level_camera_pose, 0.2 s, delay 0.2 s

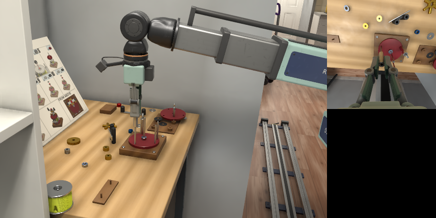R -62 334 836, 1 100 1, 11 -1 99, 11. Base. Camera 466, 2 36 93, 100 -4 0
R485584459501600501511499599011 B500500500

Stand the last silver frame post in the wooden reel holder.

R485586459501600501511499599008
